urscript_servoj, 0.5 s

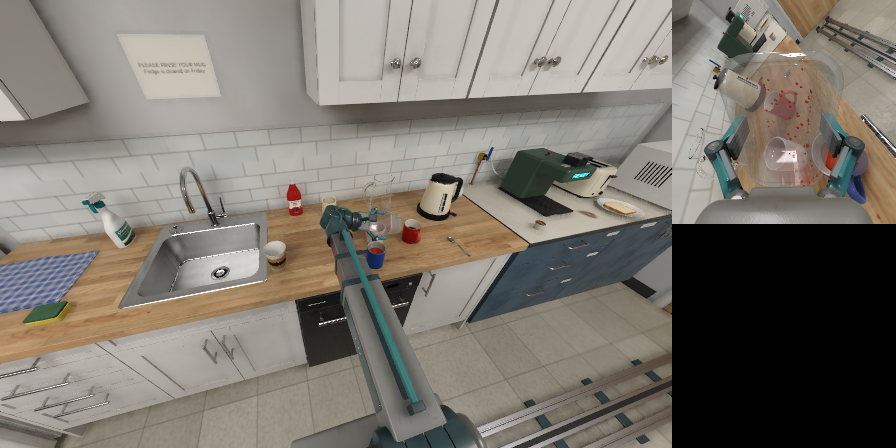R joints -1 95 69 69 -69 -90 -52, 657 -203 205, 5 -93 -36, -74 21 -64, 88. Torso joints 655. Camera 39 149 748, 76 -20 -61, -25 -97 0
servoj([-0.0146, 1.6593, 0.069, 0.069, -1.1972, -1.5642, -0.9123])
rq_move(22)
set_torso([0.655])

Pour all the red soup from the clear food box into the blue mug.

servoj([-0.0785, 1.7275, 0.131, 0.131, -0.8258, -1.8484, -0.7644])
rq_move(77)
